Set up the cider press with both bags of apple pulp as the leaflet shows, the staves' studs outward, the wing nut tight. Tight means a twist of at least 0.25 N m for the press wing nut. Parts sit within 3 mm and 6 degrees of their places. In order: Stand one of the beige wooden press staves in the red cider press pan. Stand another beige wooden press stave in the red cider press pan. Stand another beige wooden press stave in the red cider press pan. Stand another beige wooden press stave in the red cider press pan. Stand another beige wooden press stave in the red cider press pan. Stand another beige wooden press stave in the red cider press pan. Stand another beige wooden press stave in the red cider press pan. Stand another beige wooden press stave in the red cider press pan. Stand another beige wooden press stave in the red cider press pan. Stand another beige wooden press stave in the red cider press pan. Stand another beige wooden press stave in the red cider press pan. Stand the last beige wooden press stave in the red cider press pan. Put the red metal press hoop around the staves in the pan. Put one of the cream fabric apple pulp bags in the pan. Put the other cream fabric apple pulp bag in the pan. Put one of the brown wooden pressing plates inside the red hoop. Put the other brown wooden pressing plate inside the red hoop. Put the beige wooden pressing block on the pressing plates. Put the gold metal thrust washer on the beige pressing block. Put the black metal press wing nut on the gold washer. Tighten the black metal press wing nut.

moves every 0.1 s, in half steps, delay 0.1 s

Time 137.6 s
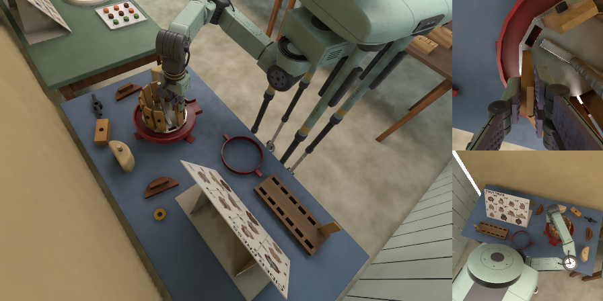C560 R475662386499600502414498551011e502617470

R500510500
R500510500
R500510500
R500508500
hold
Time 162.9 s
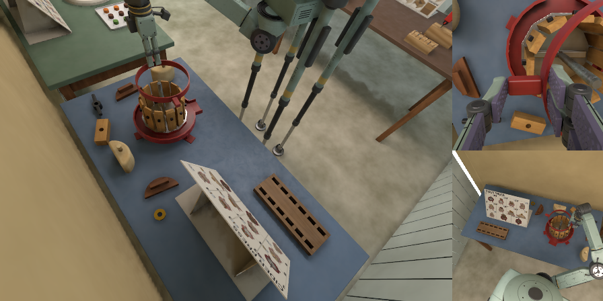C560 R447641419504600494549493413039e479610501

R487566505
R498540500
R500522500
R500508500
hold
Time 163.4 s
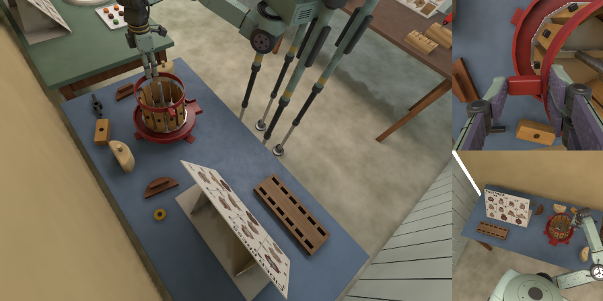C560 R445653419503600495549494413039e477615503

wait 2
R502498500496500499500
R502500500
R502504500
R504508501498502498500
R504508501
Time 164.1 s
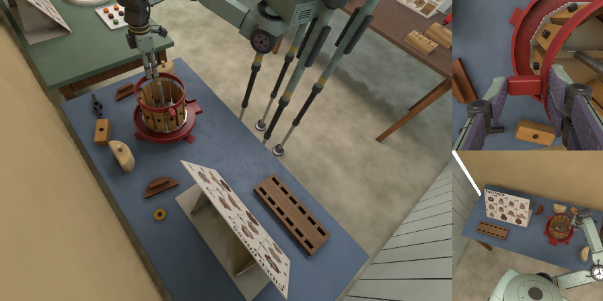C560 R446654419503600494549493413039e477616504

R502508502496500499500
R500508502
R500506500500500498500
R500504498502500502500
R502504498505500503500
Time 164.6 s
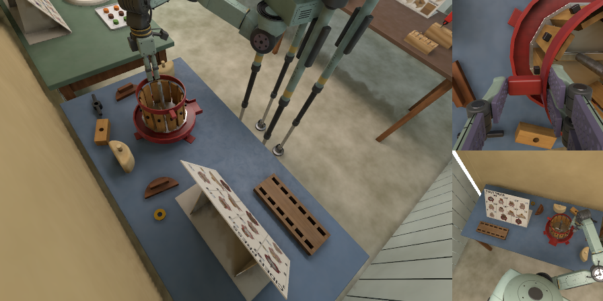C560 R446656419503600494548493413039e477617504

R504502499507500503500
R504502497505500503500
R502502498505500503500
R502502498504500501500
R502500498502500502500
